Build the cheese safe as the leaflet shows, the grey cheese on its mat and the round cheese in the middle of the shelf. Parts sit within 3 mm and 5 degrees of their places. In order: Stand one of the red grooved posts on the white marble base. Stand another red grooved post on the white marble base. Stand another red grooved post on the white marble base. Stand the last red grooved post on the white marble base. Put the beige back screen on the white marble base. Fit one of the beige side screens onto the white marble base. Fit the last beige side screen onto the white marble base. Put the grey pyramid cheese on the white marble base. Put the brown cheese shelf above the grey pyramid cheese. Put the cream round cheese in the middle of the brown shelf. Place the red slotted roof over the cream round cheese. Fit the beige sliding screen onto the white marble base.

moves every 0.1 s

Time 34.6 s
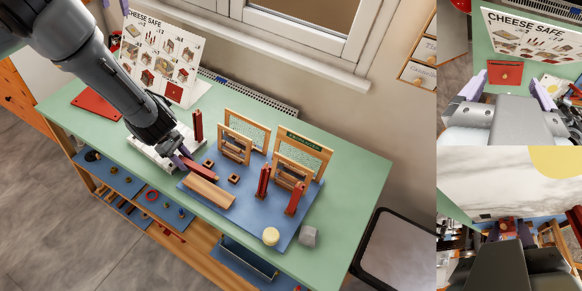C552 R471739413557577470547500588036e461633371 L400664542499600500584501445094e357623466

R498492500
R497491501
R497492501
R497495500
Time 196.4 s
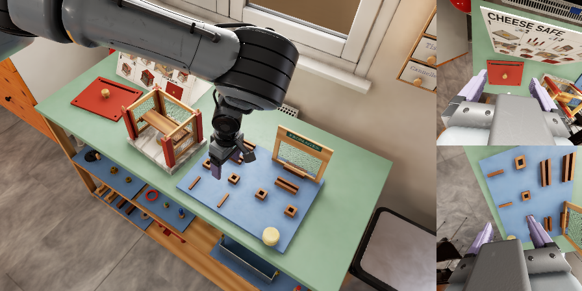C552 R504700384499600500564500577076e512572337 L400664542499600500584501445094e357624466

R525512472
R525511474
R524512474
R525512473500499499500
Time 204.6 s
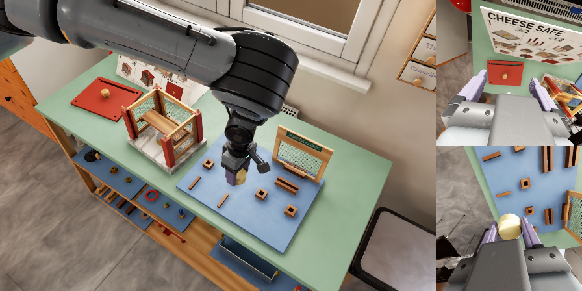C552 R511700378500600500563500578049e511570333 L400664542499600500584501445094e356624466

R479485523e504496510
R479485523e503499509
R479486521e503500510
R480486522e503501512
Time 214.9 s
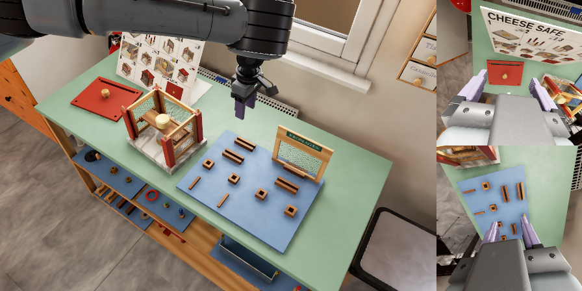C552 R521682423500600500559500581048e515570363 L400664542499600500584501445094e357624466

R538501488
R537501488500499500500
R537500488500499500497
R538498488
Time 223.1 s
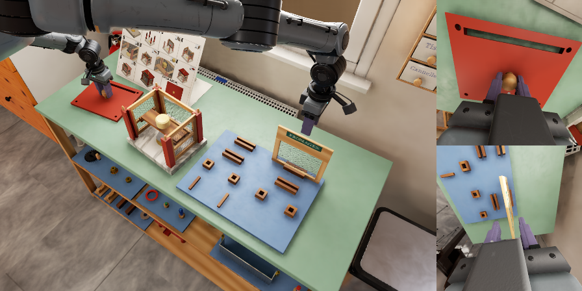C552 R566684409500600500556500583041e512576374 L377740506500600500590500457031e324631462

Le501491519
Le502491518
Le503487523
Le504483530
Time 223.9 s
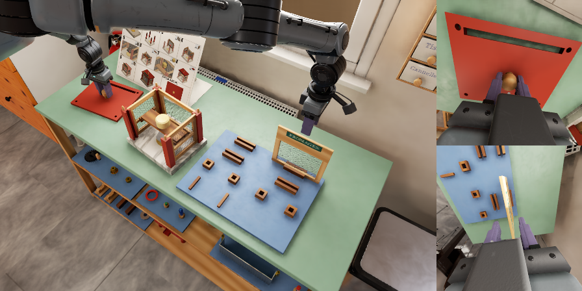C552 R566684409500600500556500583041e512576374 L377740507500600500590500457031e325622477

Le507489515
Le507490513
L499497500
L498493500e497494507
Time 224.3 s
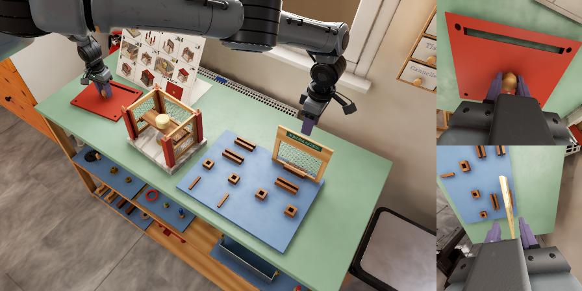C552 R566684409500600500556500583041e512576374 L377739506500600500590500457031e327619482

L499487500e493494508
L501482502
L500484502
L500488502
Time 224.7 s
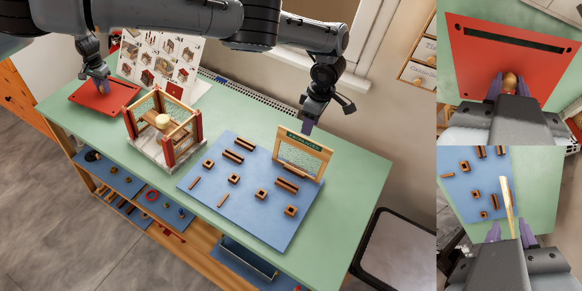C552 R566684409500600500556500583041e512576374 L376733507500600501590501457031e323616484

L500491500499501500500
L500491499499504500500
L499488499500507500500
L499485498500509500500
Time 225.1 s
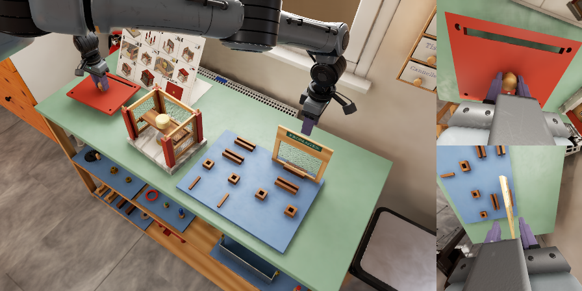C552 R566684409500600500556500583041e512576374 L376728506500600500587500450031e320614486

L499482497500512500500
L498479497500515501500
L499479497500516500500
L500482497500516500500
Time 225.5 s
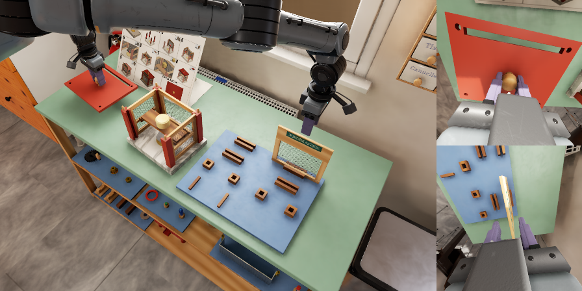C552 R566684409500600500556500583041e512576374 L376721505500600500575501434031e315610489

L500485496500516500500
L503485497500516500500
L503485497500516500500
L503486496500516500500
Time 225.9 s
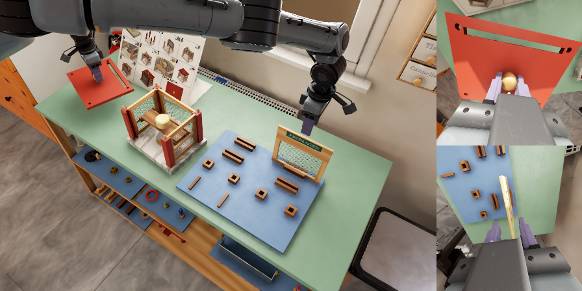C552 R566684409500600500556500583041e512576374 L376714503500600501556501417031e314606492

L503487495500516500500e501491507
L504488495499516500500
L504488496500516500500
L503488495500516500500
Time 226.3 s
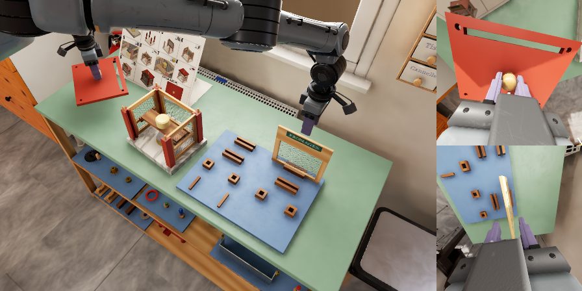C552 R566684409500600500556500583041e512576374 L378709501500600501531501405031e314603494

L503488495500516500500
L503488496500516500500
L504487496500516500500
L504487497500516500500
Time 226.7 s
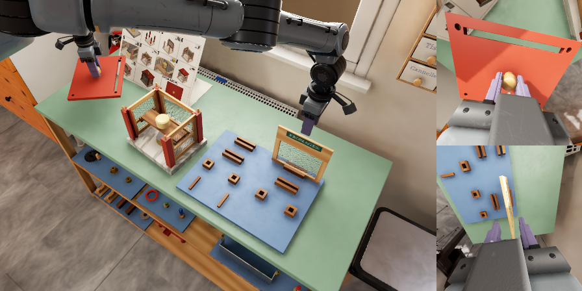C552 R566684409500600500556500583041e512576374 L379704499500600501510501400031e314600496

L504487497500516500500
L504487496500516500500
L504487496500516501500
L504487496500516500500e506489508
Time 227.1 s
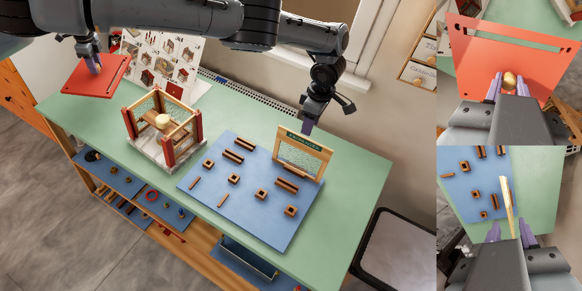C552 R566684409500600500556500583041e512576374 L381698497500600501482501402031e314598498

L504488497500516500500e505488508
L503489497500516500500e504491505
L504489496499516500500e504493504
L504488496500515500500
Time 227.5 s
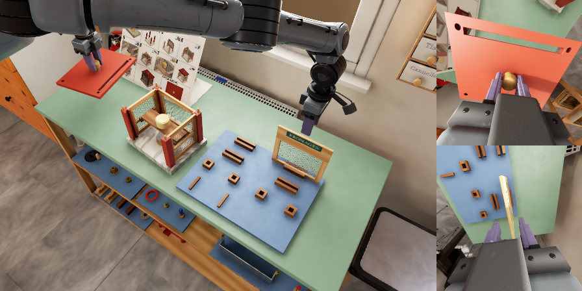C552 R566684409500600500556500583041e512576374 L383694496500600500461500408031e316593500

L504487496500515500500
L503487494500516500500
L504488494500516500500
L505488495500516500500
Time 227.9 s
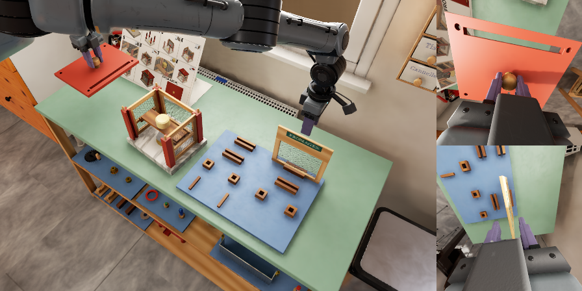C552 R566684409500600500556500583041e512576374 L384688493500600500437501422031e317591502

L505488496500516500500
L506488496500516500500
L506489496500516500500
L507489494500516500500
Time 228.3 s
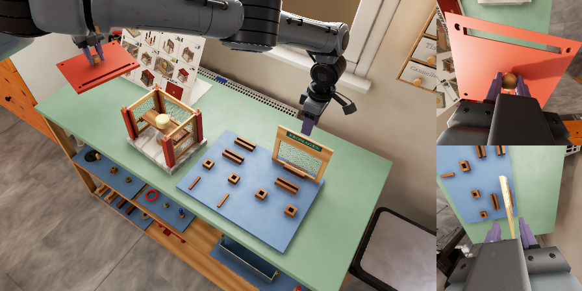C552 R566684409500600500556500583041e512576374 L387684491500600500420501440031e320589503

L509490492500516500500
L512493490500516500500e516492504
L518495487500516500500e525489505
L523496485500515500500e529493503
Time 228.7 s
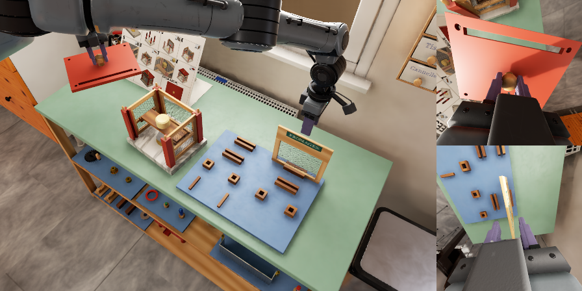C552 R566684409500600500556500583041e512576374 L393681486501600500408501462031e327586505

L525498483500514500500e530500499
L524500481500514500500e529502497
L524500480500515500500e532497497
L525499479500515500500e534492498
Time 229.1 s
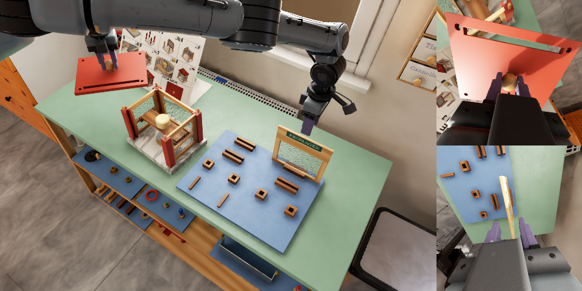C552 R566684409500600500556500583041e512576374 L404681477500600500401500483031e340585504

L526497481500514499500e532493496
L525497481500514500500
L525498482500514500500
L526499482500514500500e527506488
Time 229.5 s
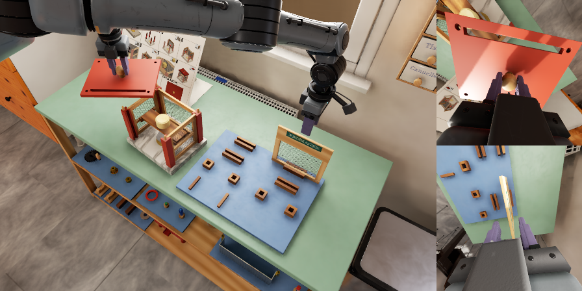C552 R566684409500600500556500583041e512576374 L415681469500600500400500505031e354584501

L525499483500514500500
L525500482500514500500
L525499482500514499500
L525498480500514499500
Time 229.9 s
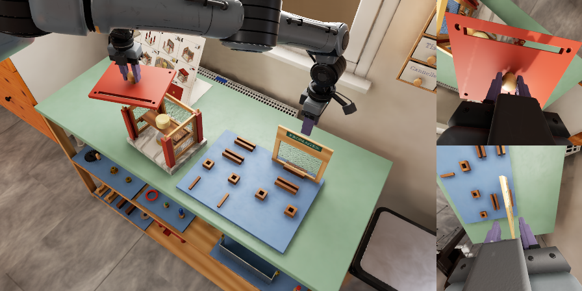C552 R566684409500600500556500583041e512576374 L426681461501600499404501527031e366585495

L524498481500514500500
L525499482500514500500
L526499482500514500500
L527498481500515500500
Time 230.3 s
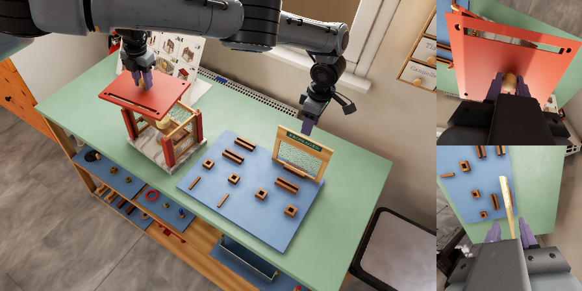C552 R566684409500600500556500583041e512576374 L438681453500600499412500547031e378585488

L527500482500514500500
L525503482500513499500
L519509486500511499500
L512514491500507500500
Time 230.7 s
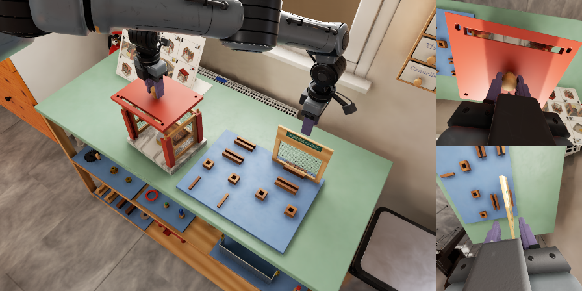C552 R566684409501600500556500583041e512576374 L447684446500600499422501563031e388585478

L505514496500503500500
L502511498
L500507500
hold
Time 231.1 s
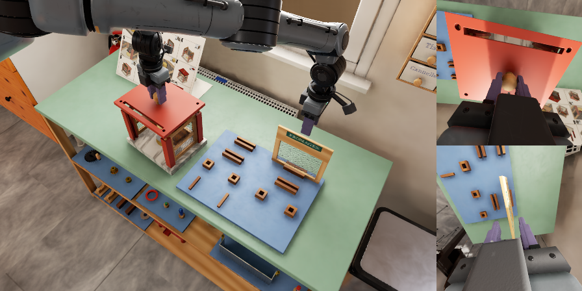C552 R566684409500600500556500583041e512576374 L448689446500600499423501564031e389587475

L500499500500501500500
hold
hold
L501500500
L501502499
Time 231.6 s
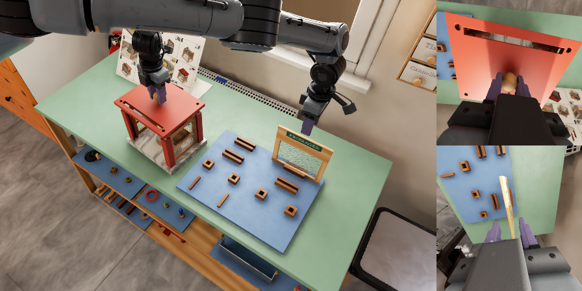C552 R566684409500600500556500583041e512576374 L448689446500600499424501564031e389587474

L500503498
L500502498501499500500
hold
L501500500500500500500
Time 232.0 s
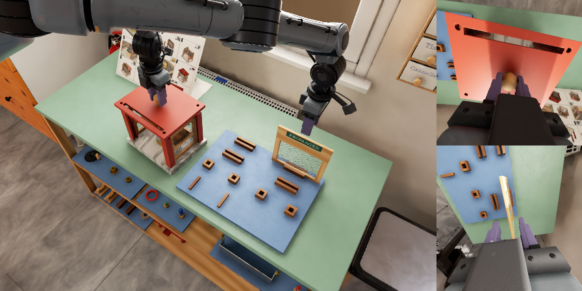C552 R566684409500600500556500583041e512576374 L448690445500600500423500564031e390588473

hold
L500499500
hold
hold
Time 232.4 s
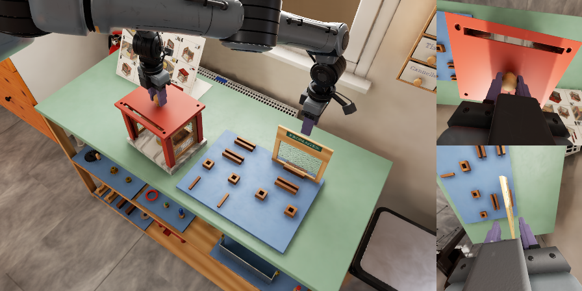C552 R566684409500600500556500583041e512576374 L448690445500600499423500564031e390588473

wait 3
L500500499
L501501499
L501501499
L501502500
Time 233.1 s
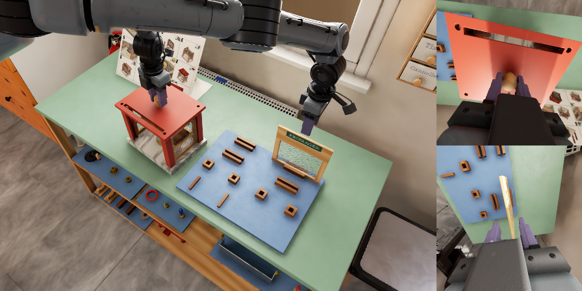C552 R566684409500600500556500583041e512576374 L449691445500600499423500564031e390588473

L500502501
L499502500
L499502500
L500502500
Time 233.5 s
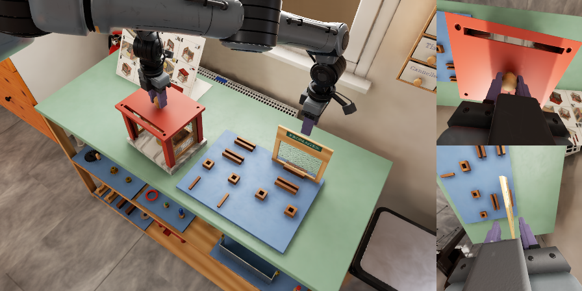C552 R566684409500600500556500583041e512576374 L448692445500600499423500564031e390589472

L501502501
L500502500
L500502500
L500502500
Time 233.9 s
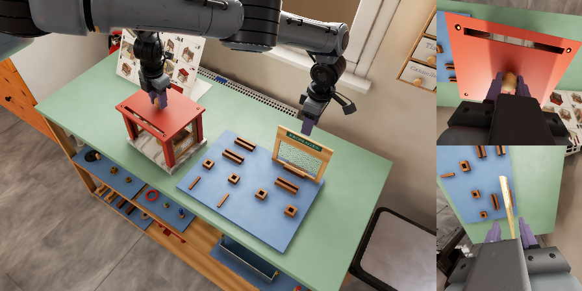C552 R566684409500600500556500583041e512576374 L448694445500600499423500564031e390590472

L500502500
L500502500
L500501500
L500501500
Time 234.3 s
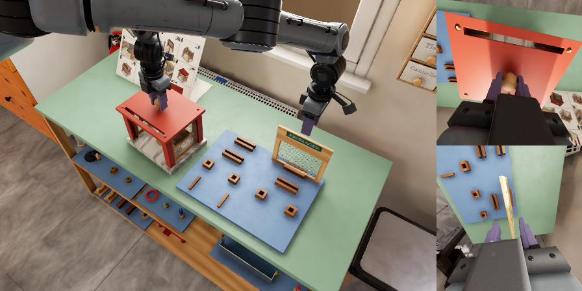C552 R566684409500600500556500583041e512576374 L448695445500600499423500564031e390590471

L500502500
L500502500
L500502499
L499504500
hold
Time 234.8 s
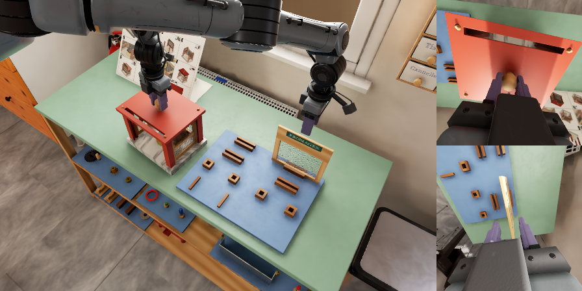C552 R566684409500600500556500583041e512576374 L448695445500600500423500564031e390591471

L500499500
hold
L500499500
hold
hold
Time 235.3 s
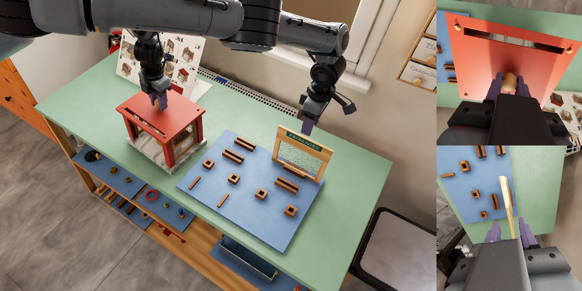C552 R566684409500600500556500583041e512576374 L448695445500600499423500564031e390591471

hold
L500500500
L501501500
hold
L500502500
hold
hold
hold
L500499500
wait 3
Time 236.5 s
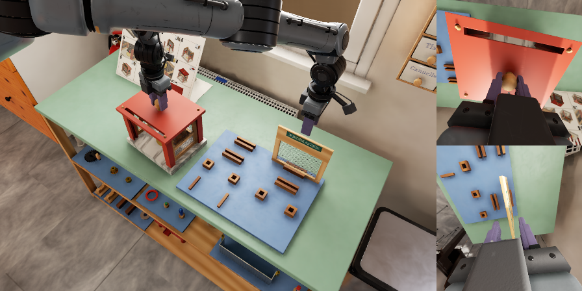C552 R566684409500600500556500583041e512576374 L448695445500600499423500564031e390591471

L500500500500500500524
hold
hold
hold
hold
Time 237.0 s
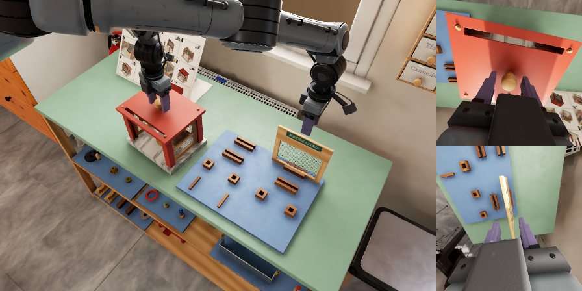C552 R566684409500600500556500583041e512576374 L448695445500600499423500564055e390591471

hold
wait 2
L500494500500500500503
L500488500500500500507
L500484501
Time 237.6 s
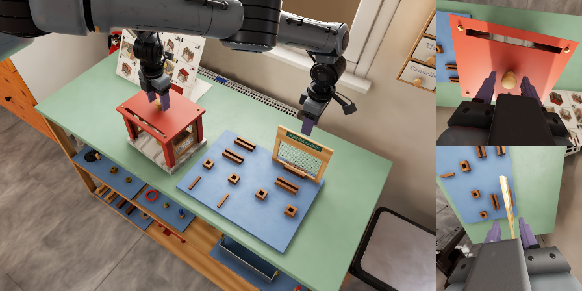C552 R566684409500600500556500583041e512576374 L448694444500600499423500564055e390590472

L500483501500500500510
L500485501
L500486500500500500505
L499482500
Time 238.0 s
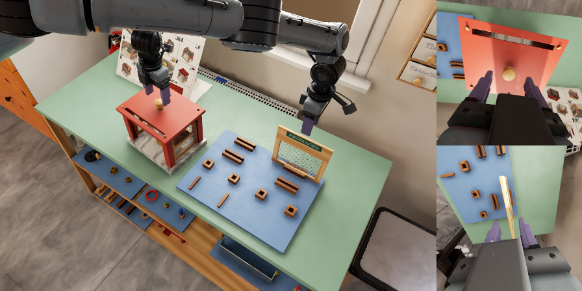C552 R566684409500600500556500583041e512576374 L448687445500600500423500564070e389586475

L498478502500500500506
L492476508e495484515
L484476513e491476522
L475484520e482481527
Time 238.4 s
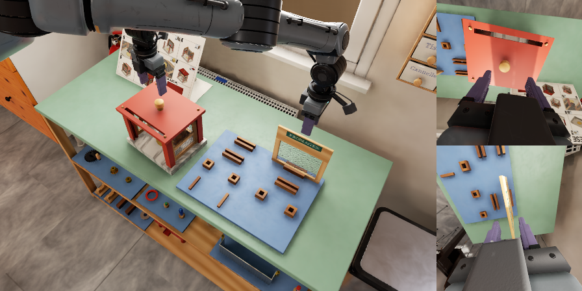C552 R566684409500600500556500583041e512576374 L444676448501600500423500564076e387579482

L471492522500500501504
L470498523
L471499524
L470498524
